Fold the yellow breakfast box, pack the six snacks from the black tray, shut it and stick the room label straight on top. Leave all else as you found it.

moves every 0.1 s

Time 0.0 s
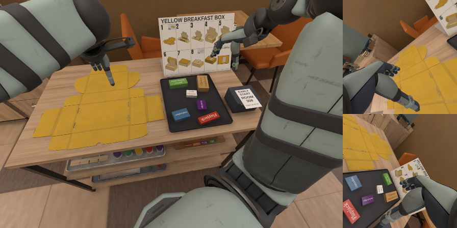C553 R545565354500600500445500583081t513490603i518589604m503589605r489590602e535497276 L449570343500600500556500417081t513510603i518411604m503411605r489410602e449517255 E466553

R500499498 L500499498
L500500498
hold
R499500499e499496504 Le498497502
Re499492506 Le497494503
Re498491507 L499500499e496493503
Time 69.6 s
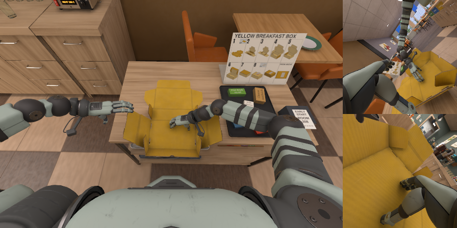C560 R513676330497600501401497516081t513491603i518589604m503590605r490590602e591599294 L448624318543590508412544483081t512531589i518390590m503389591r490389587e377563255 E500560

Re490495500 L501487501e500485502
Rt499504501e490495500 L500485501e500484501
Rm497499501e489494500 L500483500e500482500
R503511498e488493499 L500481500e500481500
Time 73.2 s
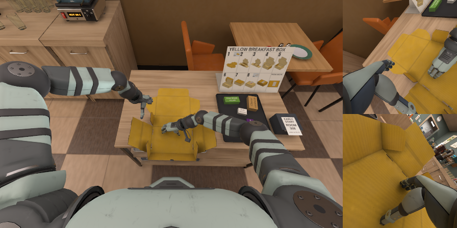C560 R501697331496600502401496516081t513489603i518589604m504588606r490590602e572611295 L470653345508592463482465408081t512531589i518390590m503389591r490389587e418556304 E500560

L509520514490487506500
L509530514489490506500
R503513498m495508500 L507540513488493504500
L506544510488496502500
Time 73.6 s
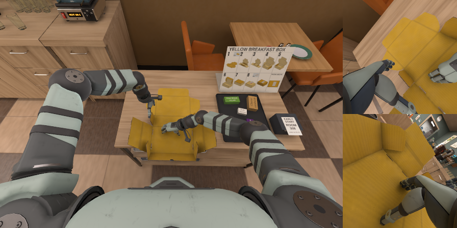C560 R500697330496600502401496516081t513490603i518589604m504589606r490590602e572611295 L474667349508585448498448415081t512531589i518390590m503389591r490389587e436567310 E500560

L504543506490499501500
L503538503493500500500
L502530501495500500500
Rm496507499 L500518500497500500500
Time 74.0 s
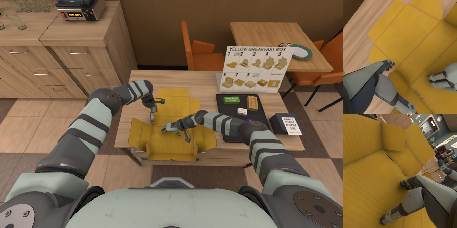C560 R501697330496600502401496516081t513490603i518589604m503590606r490590602e572610294 L476682350507579438498438421081t512531589i518390590m503389591r490389587e451584309 E500560

hold
hold
Rm498502500
Rm498500501
Rt500502501m499499501
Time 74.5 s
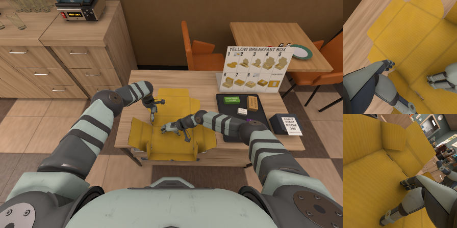C560 R500697330497600501401497516081t513489603i518589604m502595604r490590602e572610295 L476682350507579439498439421081t512531589i518390590m503389591r490389587e452586308 E500560

Rm499498501
Rm499497501 L499500501
Rt499503501m500496502
Rm500496502
Rm500495502
Rt499504501m500494502
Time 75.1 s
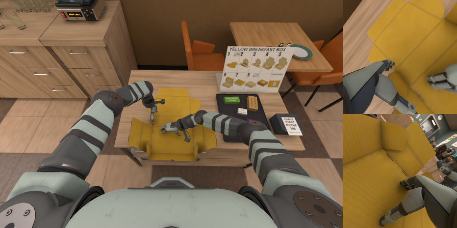C560 R500697330497600501401497516081t513488603i518589604m502594604r490590602e572610294 L476682350507579439498439421081t512531589i518390590m503389591r490389587e453586308 E500560

Rm500493503 L499501496
Rt499505501m501492503 L499503488
L499503483
Rt499506502m501491503 L499503482
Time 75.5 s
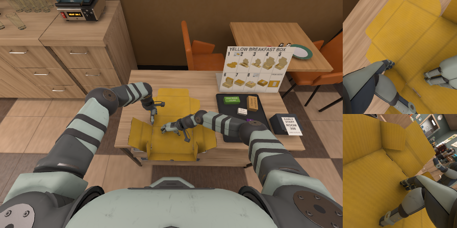C560 R500697330497600502401497517081t513487602i518589604m503594604r490590602e572610294 L476683346507579439498439421081t512531589i518390590m503389591r490389587e448584309 E500560

Rt499507502m501490503 L500503486500502503500
Rt498508502m501489503 L500502493500506507500m500501500
Rt498508502m501488503 L500501497499508510500
Rt498509503 L499501499500509511500
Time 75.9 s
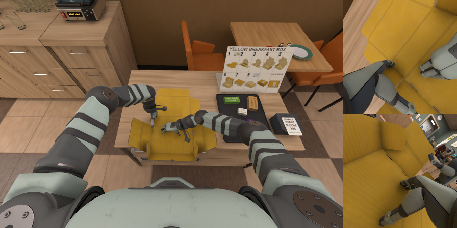C560 R500697331497600502401497517081t513488602i518589604m503594605r490590602e572610294 L476684342496579439498438421081t512531589i518390590m504389590r489389587e452582309 E500560

Rt498510503m501487503 L499502499500509512500
Rt498511503m501486503 L498502499500509512500r501500501
Rm501485503 L498502498500509511500m497501501
L498502498500508511500
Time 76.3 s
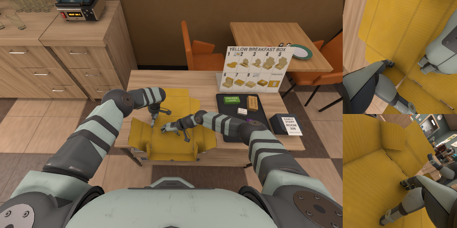C560 R500697331497600502401497517081t513489603i518589604m503594605r490590602e572610294 L475684342474576441497438421081t512531589i518390590m506389590r489388588e462584307 E500560

Rm501484503 L498500494501506510500
Rt498511503m501483503 L497494488503504506500r501501501
Rm501482503 L496490484504501503500m495502501e485482508
L497490482504500501500m494503502
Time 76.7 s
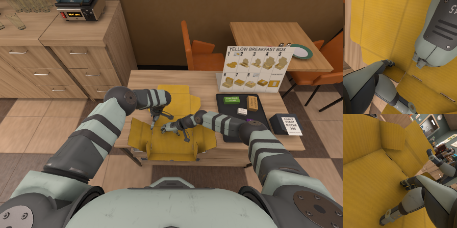C560 R500697330497600501401497517081t513489603i518589604m503593605r490590602e572610294 L474682338463576447497442419081t512531589i518390590m507385589r489388588e463580307 E500560

Rm501481502 L498492481504499501500m494506503r502501500
Rt497511503m501480502 L500494479504499500500m493507504
Rt497512503m500480502 L500496478504499500500m493509505r503501500
Rm500480502 L500497478504499500500m493509505
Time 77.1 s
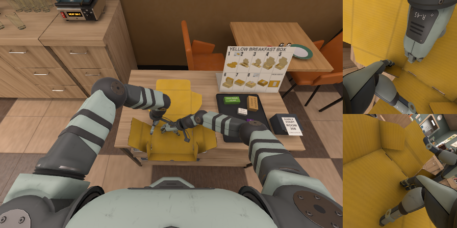C560 R500697330497600502401497517081t513488603i518589604m504593604r490590602e572610294 L475680332463579451496446416081t512531589i518390590m506385588r488389587e458574309 E500560

Rm500479502 L500499478503499501500m492511505r503501501
Rt497513503 L501501478503499501500
Rm500478502 L500504477503499500500m492513506
L499506478503499500500m492513506r504501500
